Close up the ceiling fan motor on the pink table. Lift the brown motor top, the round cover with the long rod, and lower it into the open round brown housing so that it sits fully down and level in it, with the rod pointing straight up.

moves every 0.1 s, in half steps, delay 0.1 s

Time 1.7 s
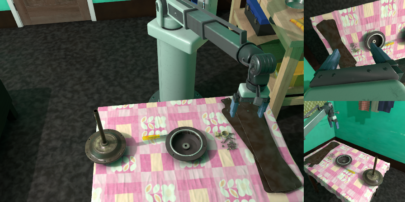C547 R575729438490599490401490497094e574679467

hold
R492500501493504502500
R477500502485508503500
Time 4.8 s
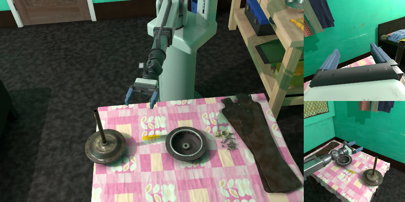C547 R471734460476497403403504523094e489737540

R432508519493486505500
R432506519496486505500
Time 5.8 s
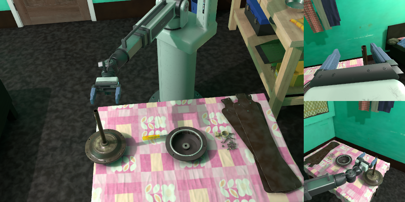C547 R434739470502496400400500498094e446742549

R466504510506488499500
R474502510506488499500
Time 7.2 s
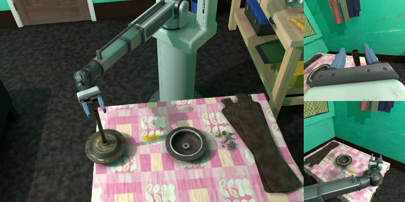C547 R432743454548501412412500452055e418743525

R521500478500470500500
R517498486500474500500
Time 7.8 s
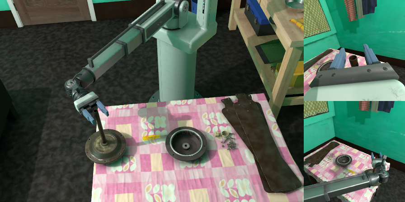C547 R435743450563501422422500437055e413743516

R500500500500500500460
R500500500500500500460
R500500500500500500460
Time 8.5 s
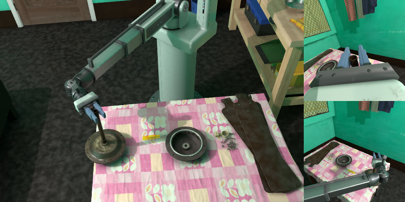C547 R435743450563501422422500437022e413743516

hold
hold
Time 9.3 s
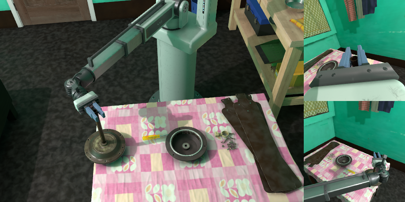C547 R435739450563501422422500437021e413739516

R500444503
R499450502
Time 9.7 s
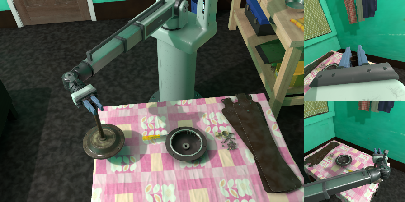C547 R435730451563501422422500437021e413731516

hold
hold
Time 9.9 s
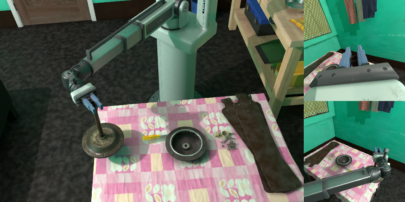C547 R435729450563500422422500437021e413731516

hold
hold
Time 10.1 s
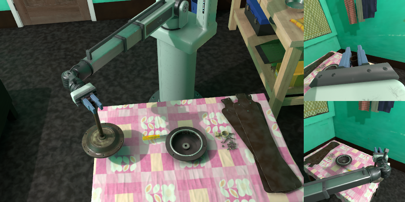C547 R435729450563500422422500437021e413731516

hold
hold
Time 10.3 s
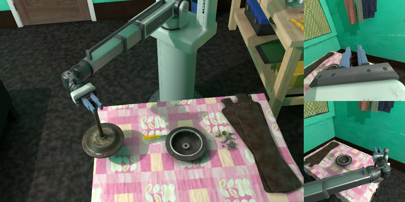C547 R435729450563500422422500437021e413731516

hold
R502490501
hold
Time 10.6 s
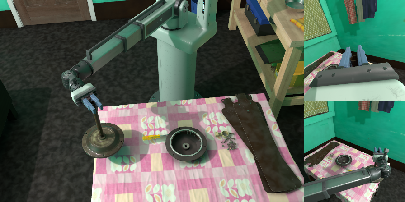C547 R435729450563500422422500437021e413731516

hold
hold
R504490501
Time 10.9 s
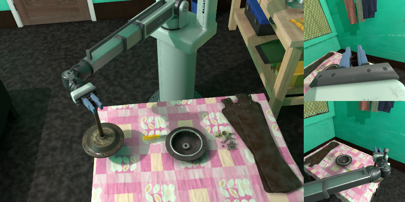C547 R435729450563500422422500437021e413731516

R509484502
R519478502502500501500
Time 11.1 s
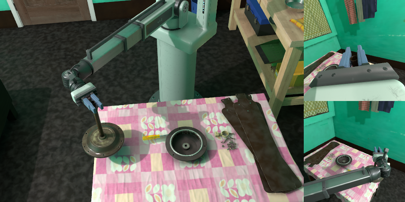C547 R436728451563500422422500437021e414730516

R530474501
R538474500
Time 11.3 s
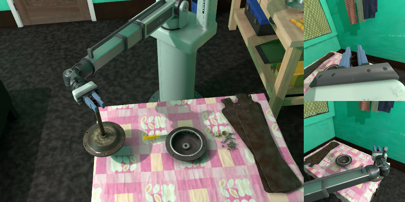C547 R440726451563501422422500437021e417728516

R546482501
R553488502
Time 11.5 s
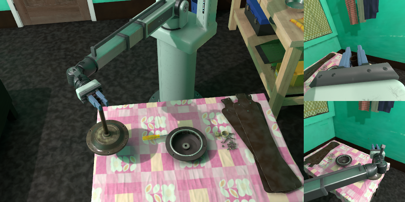C547 R444724451563501422422500437021e421727517

R564490501502502501500
R574492501
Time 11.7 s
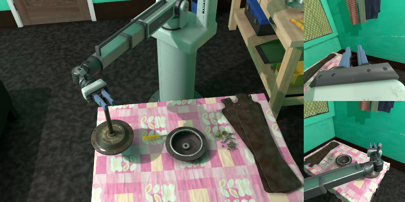C547 R451724451563501422422500437021e427726517

R585496500
R588496500
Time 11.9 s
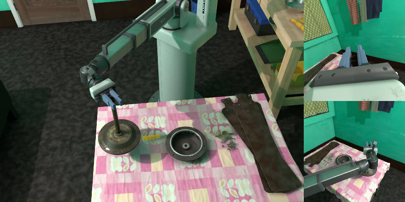C547 R460724450562501422422500438021e436727518

R594494499
R594490502502502501500
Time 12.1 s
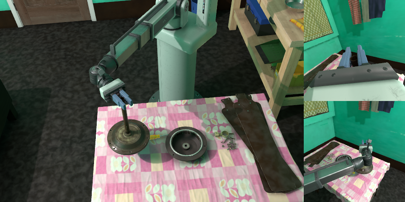C547 R470724450562500422422500438021e445727518

R597490502
R594492502
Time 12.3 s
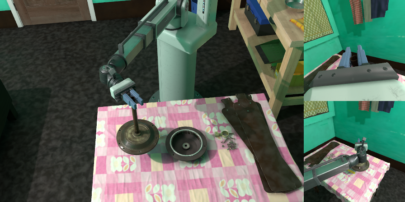C547 R481724450561501421421500439021e455726519

R594494502
R593494504502502501500
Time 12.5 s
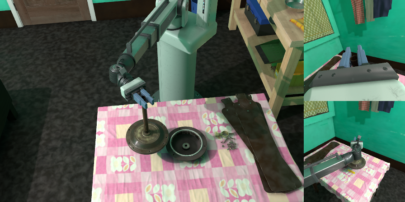C547 R492724450561501421421500439021e464727520

R590494504
R587494504
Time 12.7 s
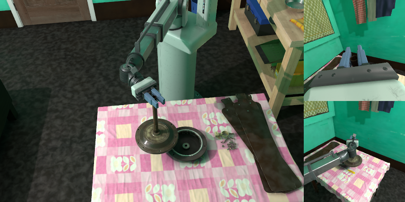C547 R502724451560501420420500440021e474727521

R586494503
R576494503
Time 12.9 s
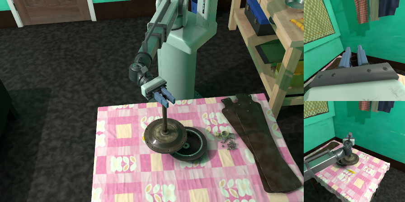C547 R511724451560501420420500440021e482727521

R570494503502500501500
R559496504
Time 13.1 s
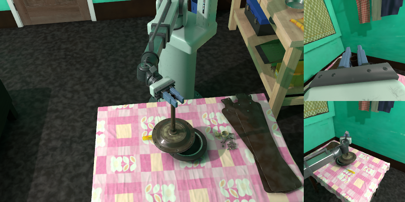C547 R519724451560501420420500440021e489727522

R549498504
R537502502
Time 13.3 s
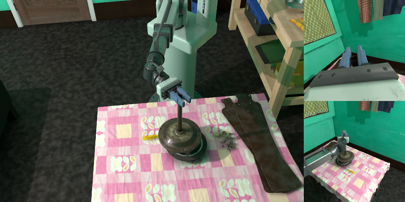C547 R525725451560501420420501440021e494727522

R530504501502502501500
R522504502
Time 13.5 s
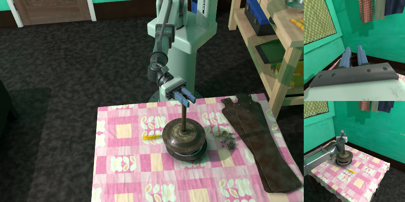C547 R528726451560501420420501440021e497728522

R516504503
R510502500
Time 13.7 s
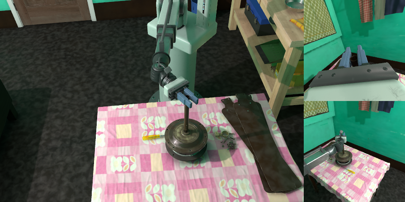C547 R530727452559500420420501441021e498729523

R506498499
hold
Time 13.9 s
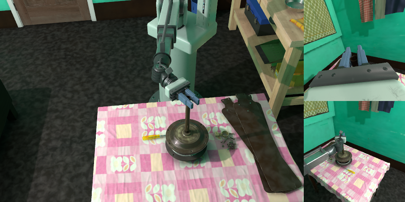C547 R531727451559501420420501441021e499730523

hold
R499504502
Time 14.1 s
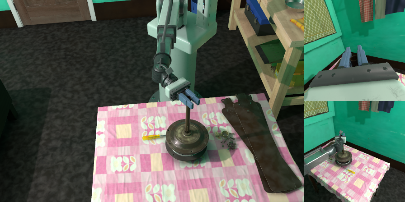C547 R531727451559501420420501441021e499730523

R497514503
R497520503
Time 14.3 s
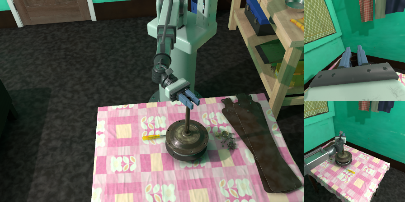C547 R530730451559501420420501441021e499732523

R499524502
R500524500
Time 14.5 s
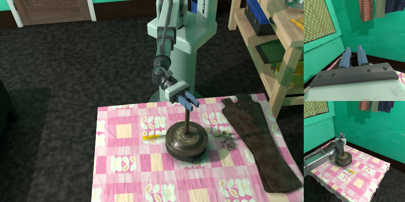C547 R530733452559501420420501441021e499734523

R500522500
R500520500
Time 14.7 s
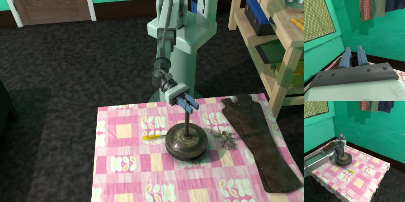C547 R530736451559500420420500441021e499737523

R502518501
R502516501
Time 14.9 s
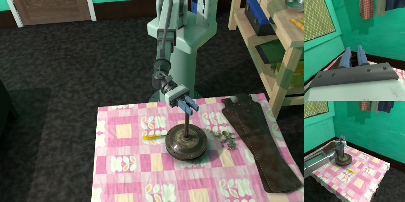C547 R530739451559501420420501441021e499739523

R500512503
R499508502
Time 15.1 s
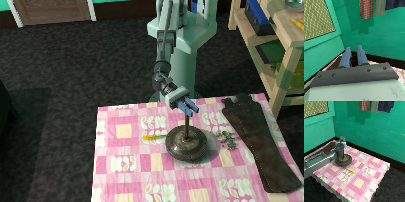C547 R530740452559500420420501441021e499741523

R500510500
hold
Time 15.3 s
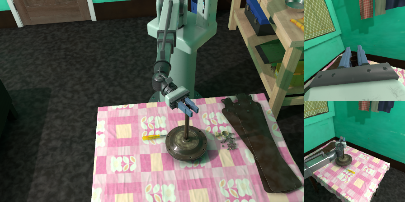C547 R530740452559501420420501441021e499741523

hold
R499512502497500500540
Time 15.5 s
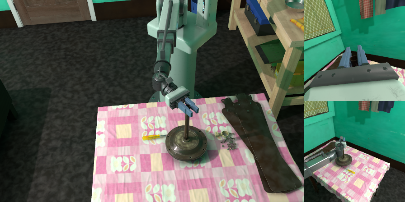C547 R530740452559501420420501441021e499741523

R499510502497500500540
R500506500500500500540
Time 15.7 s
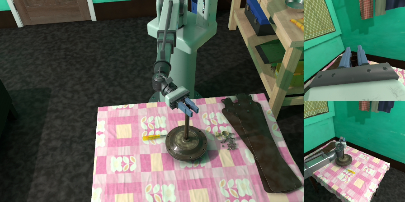C547 R530741452559500420420500441021e499741523

R500502500502500501540
R500498500502500501540
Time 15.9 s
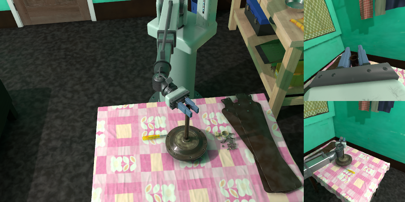C547 R530741452559501420420500441033e499741523

R499496502500500500540
R489498514500500500540
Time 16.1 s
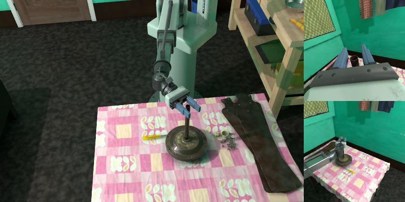C547 R530740452559501420420500441051e499740523

R476500532500500500540
R460500558500500500534
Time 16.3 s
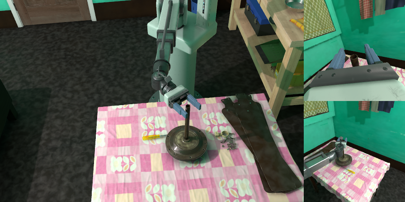C547 R528740455559501420420500441069e497740526

R445500576
R440502583
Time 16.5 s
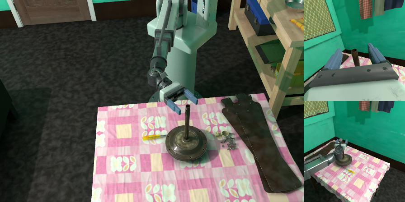C547 R522740464559501420420500441087e492740535

R440504580
R450502567
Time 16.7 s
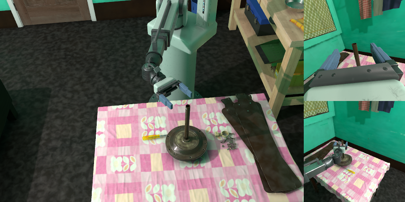C547 R515740473559501420420500441094e486741543

R466500547
R483500524
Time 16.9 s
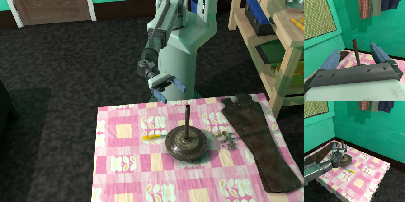C547 R511740478559501420420500441094e483741549

hold
hold
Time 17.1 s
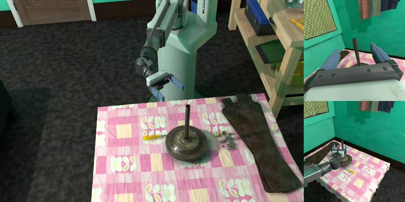C547 R510740479559501420420500441094e483741550

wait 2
R500500500
hold
R498500499
hold
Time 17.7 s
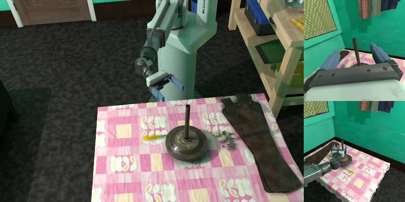C547 R510740479559501420420500441094e482741549

hold
hold
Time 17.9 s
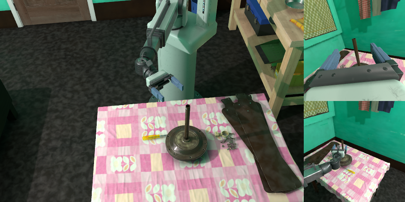C547 R510740479559501420420500441094e482741549

hold
hold
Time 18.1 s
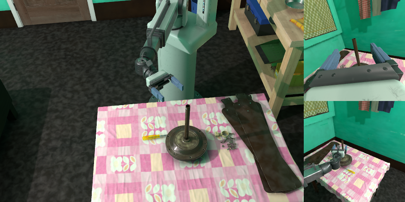C547 R510740479559501420420500441094e482741549

hold
hold
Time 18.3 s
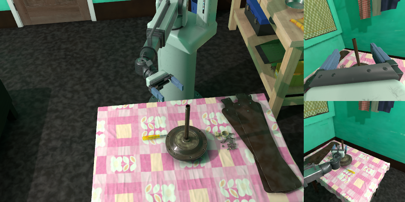C547 R510740479559501420420500441094e482741549

hold
hold
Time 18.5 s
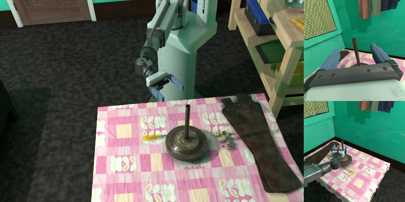C547 R510740479559501420420500441094e482741549

done
